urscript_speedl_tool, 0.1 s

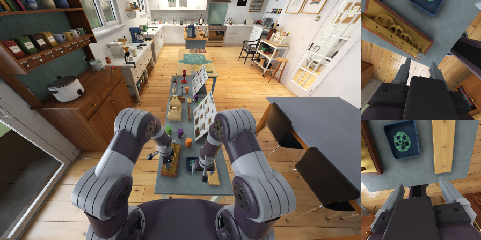R 131 733 299, 0 100 0, 100 0 0, 94. L -82 710 352, 0 100 0, 26 0 -97, 52. Base. Camera 867, 0 70 72, 100 0 0

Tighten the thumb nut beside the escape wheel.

speedl(in_tool([0.000, 0.000, 0.000, 0.00, 0.00, 0.00]), a=5) # right
rq_move(1) # right
speedl(in_tool([-0.002, 0.001, -0.054, -0.03, 0.00, -0.46]), a=5) # left
rq_move(101) # left
set_base([0.000, 0.000, 0.00])
